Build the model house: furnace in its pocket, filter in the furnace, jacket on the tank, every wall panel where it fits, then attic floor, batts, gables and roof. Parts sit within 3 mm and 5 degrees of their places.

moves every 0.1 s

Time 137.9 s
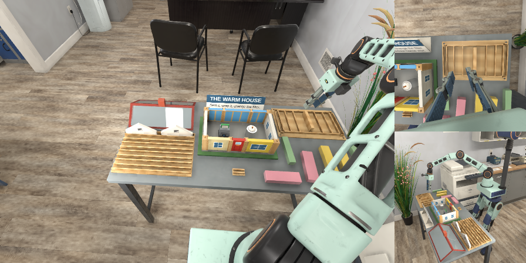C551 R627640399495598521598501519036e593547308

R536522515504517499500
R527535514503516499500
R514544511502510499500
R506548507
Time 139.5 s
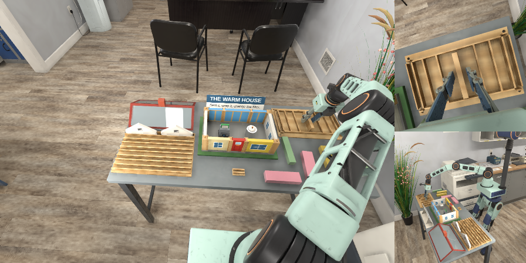C551 R642675407501596527600500493036e596576318

hold
hold
R500499500500500500464
hold
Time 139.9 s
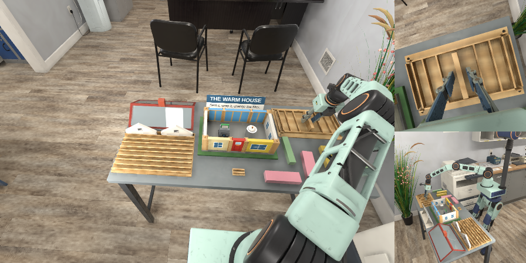C551 R642675407501596527600500493032e596576318

R500500500
hold
hold
hold
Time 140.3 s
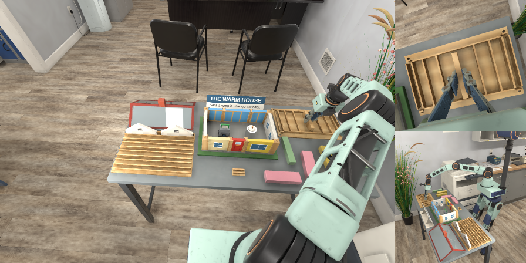C551 R642675407501596527600500493014e596576318

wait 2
R500499500
R500497500
R500494500
R500492500
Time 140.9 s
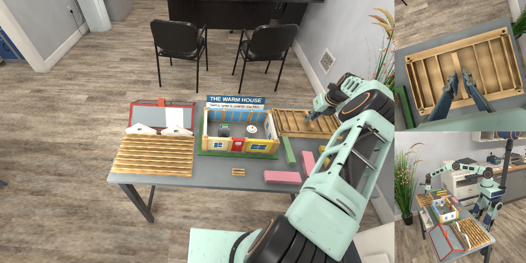C551 R642674407501596527600500493013e596575318

R500491499
R500489499
R500487500
R500486499
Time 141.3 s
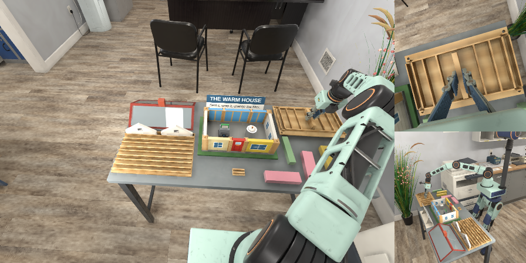C551 R642670407501596527600500493013e596572317

R500482499
R500476499
R500469499
R500464498e500480492
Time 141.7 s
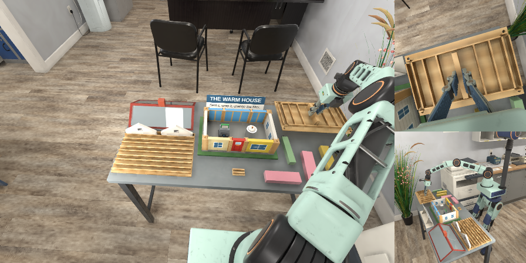C551 R642661407501596527600500493013e595565316

R499461497
R497461497
R491464498
R484471496
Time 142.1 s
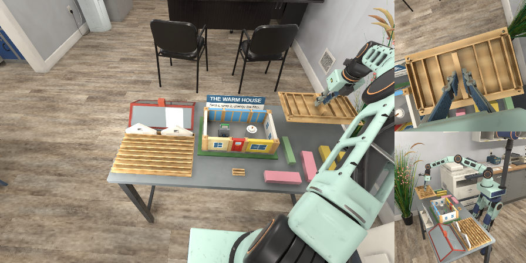C551 R641645406501596527600500493013e594555312

R474483494
R466494493
R462500492
R461500492
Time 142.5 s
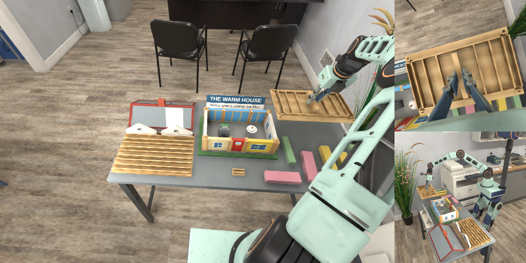C551 R627639403502596527600500493013e588541308

R461499492
R461498492
R461498491
R461499491
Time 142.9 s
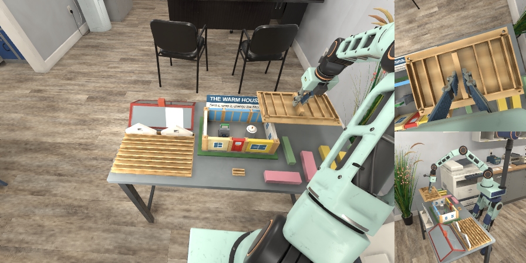C551 R612639400502596527600500493013e580531305

R462500491
R462500492500499502500
R461499492
R461499492499500501500
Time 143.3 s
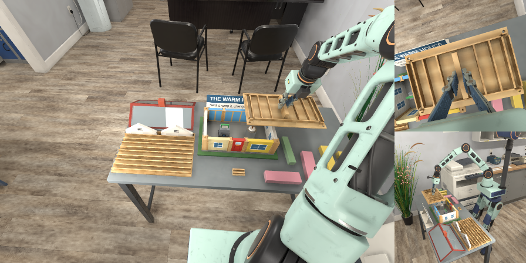C551 R593639396500596527600501494013e573524303

R460499492
R461499491
R461499491
R461499491e483491495
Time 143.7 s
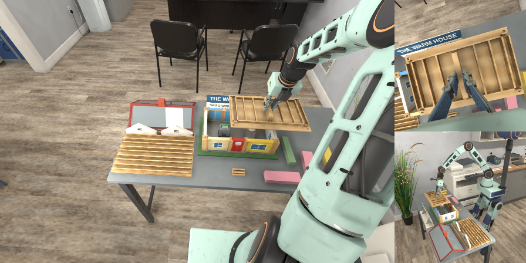C551 R575638392500596527600501493013e564519302

R462499491
R463499492
R463499493
R464500492
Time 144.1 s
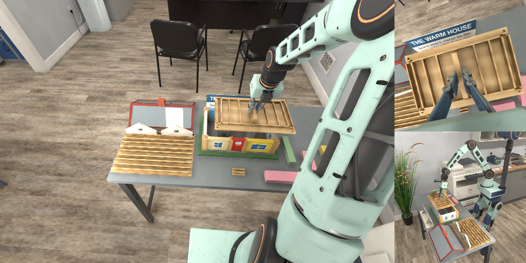C551 R559638389500596527600501493013e556515301

R470503493
R477507494
R487509496
R495509498
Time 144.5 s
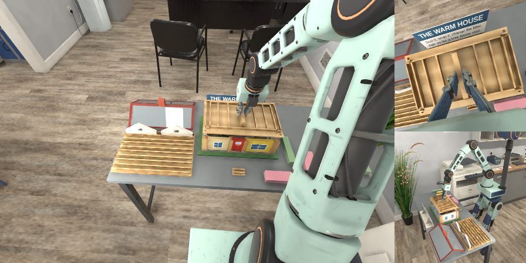C551 R549640386500596527600501494013e550514301

R498507498
R499504499
R500504500
R500505501
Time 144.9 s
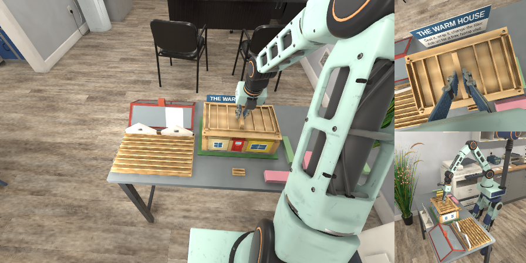C551 R548643386500596526600502494013e550515303

R500504501
R500502500
R501501499
hold
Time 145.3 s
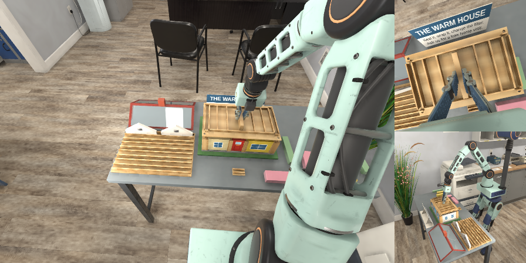C551 R548645386500596526600502494013e550516304

hold
hold
R500500500
R500501500501500499500
R501501501
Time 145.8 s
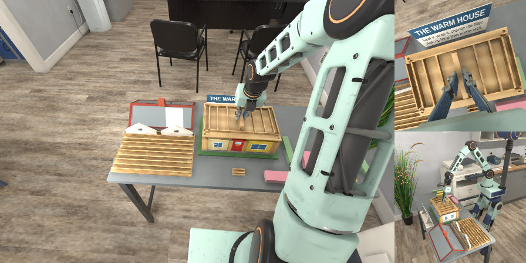C551 R548645386500596527600502494013e550516304

R500501501500500499500
R500503500
R500504500
hold
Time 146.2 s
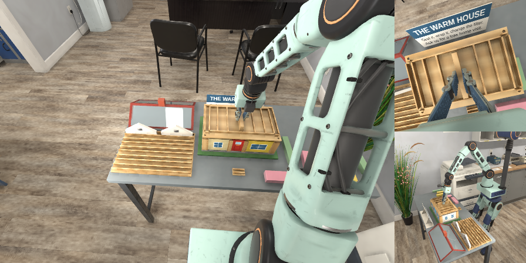C551 R548647386501596527600500494013e549516305

R500501500
hold
R500500500
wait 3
R500500499
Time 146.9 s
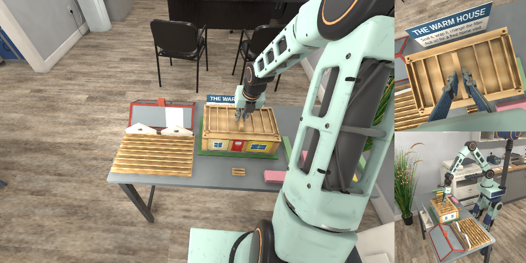C551 R548647386501596527600500494013e549516305

R500501499
R500502500
R500502500
R500502500
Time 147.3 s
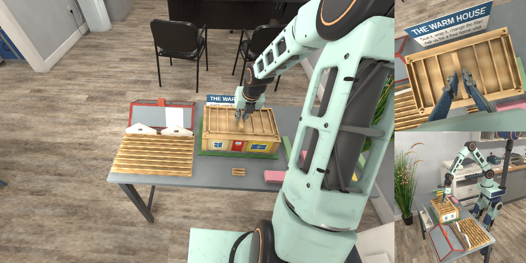C551 R548648386501596527600500493013e549517306

R500502500
R500502500
R500502500
R500502499
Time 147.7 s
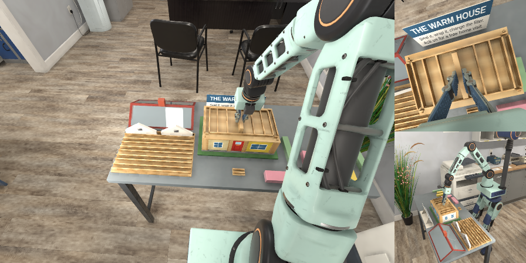C551 R548650386501596527600500493013e549517306

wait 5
R499501500
hold
hold
R500501500500500500515
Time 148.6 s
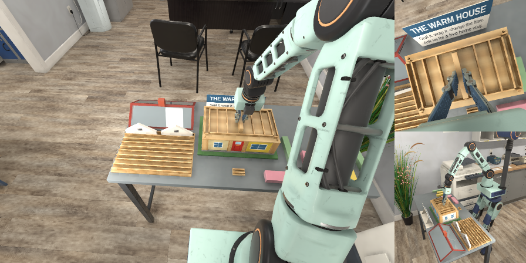C551 R548650386501596527600500493013e549517307

hold
hold
hold
hold
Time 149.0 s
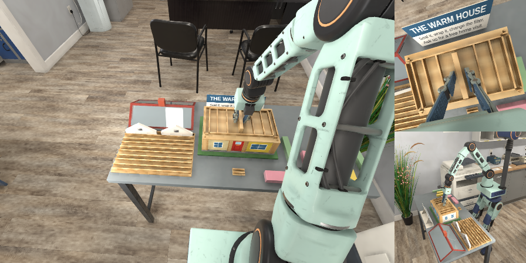C551 R548650386501596527600500493029e549517307

hold
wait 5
R500492500
R500484499
R503476498
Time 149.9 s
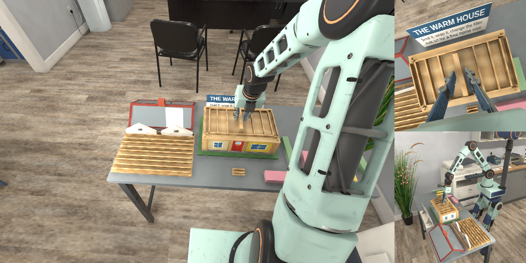C551 R548645386501596527600500494029e549516304

R509473496
R523481492498500500500
R537493487496501500504
R545499485496501501500
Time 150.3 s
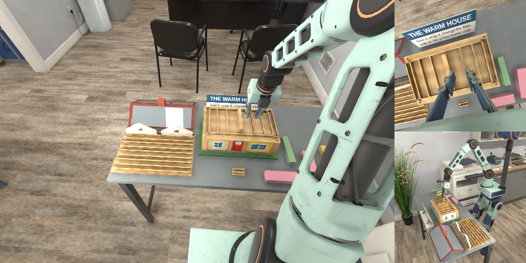C551 R558639382502597524600500493031e553512298

R548500484497500501503
R547500484497500500500
R546500484496501500504
R546501484496501500500e524504492
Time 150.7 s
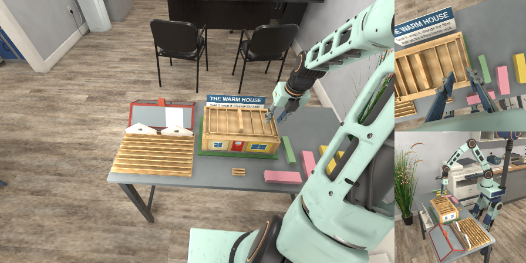C551 R579638375501598519600501492038e563513294

R546501483497500500504
R546500483497500500500
R545500485496501500504
R545499485496501500500
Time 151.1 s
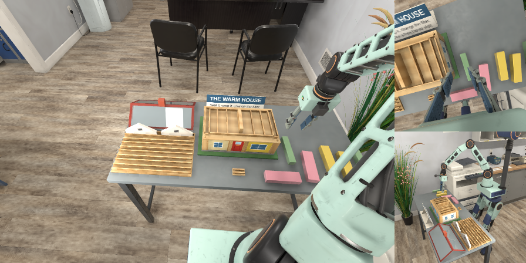C551 R601639367500599514600501491046e573516291

R546499485497500500503
R546499484497500500500
R546501484496501500500
R545501485496501500500
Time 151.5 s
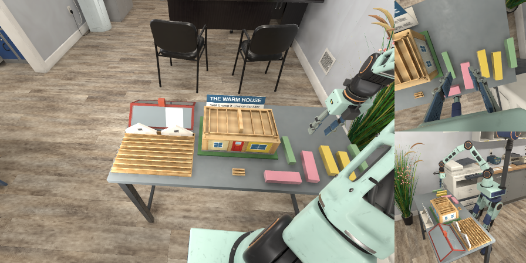C551 R622639360500600508600501491050e581520289

R544501485497500500500
R545506484497500499500
R544513485497501499500
R533526489497501500500
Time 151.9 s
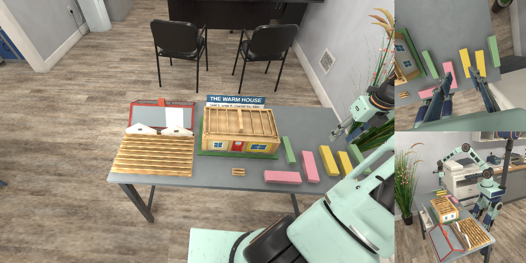C551 R640643353499600504599501490050e590527290

R523536491497501500500
R512544495497500499500
R504546498498500499500
R500541500
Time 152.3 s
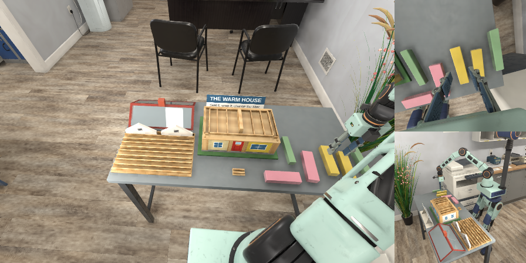C551 R645662351499600499599501490050e598539295

R500535501
R500526501
R499518500
R499510500
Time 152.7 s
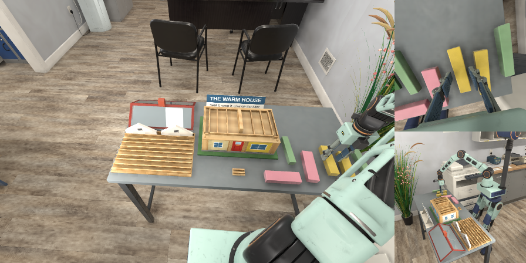C551 R645672351499600500599501490050e600545298

R500505500500500500500
R500503500
R500503500
R500503500
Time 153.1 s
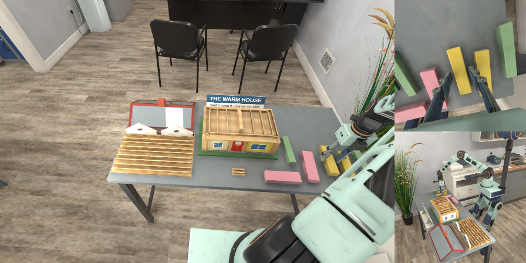C551 R645674351499600500599501490050e601547298

R500503500
hold
hold
hold
R500500501500500500496
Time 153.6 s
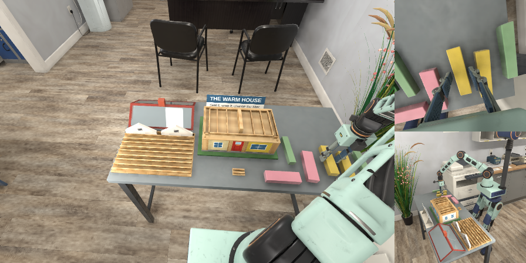C551 R645674351499600500599501490050e601547299

R501500502500500500479
hold
hold
hold
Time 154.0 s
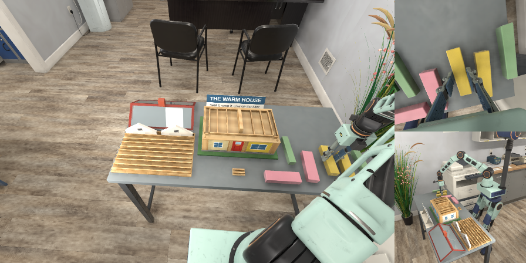C551 R645674352499600500599501490036e601547299

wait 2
R500499500
R500497500
R500494500
R501492500
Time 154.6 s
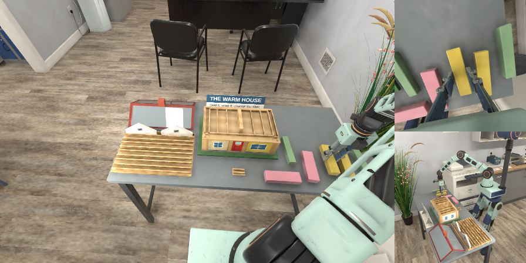C551 R645673352499600500599501490036e601547299

R500489500
R500484501e499492495
R499476500
R499468499
